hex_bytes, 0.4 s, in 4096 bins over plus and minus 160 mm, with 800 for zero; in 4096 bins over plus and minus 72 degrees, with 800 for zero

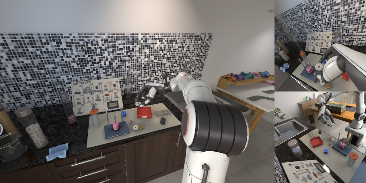R 11 397 608, -65 69 -32, -45 0 89, 18, tips 22 39 176, 22 94 177, 9 64 89, -14 60 80, -31 59 72. Camera 618, 0 46 89, 100 0 0

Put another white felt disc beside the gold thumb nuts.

5BF7968AD7C180583DFA7800800800800800800800800800800800800800800800
